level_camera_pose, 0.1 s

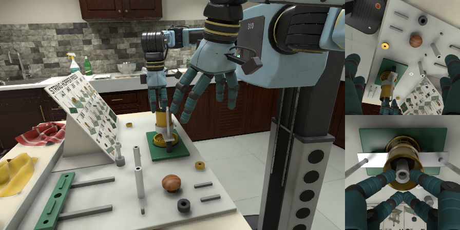R -61 216 680, 0 100 0, 22 0 -98, 15, tips 18 -15 130, 19 16 131, -19 6 131, -19 -5 130. L 63 126 404, -15 97 22, -83 0 -56, 112, tips 18 66 131, 19 -66 131, -19 -66 131, -19 66 131. Base. Camera 377, -1 34 94, 100 4 0
R485554420500600500522500402015t500500500i500500500m500500500r500500500 L516532351485597522417500444112t500500500i500500500m500500500r500500500 B500500500

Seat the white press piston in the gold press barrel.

R485552420500600500522500402000t500508497i500487495m500488494r500512493 Li500501500m500501500r500499500
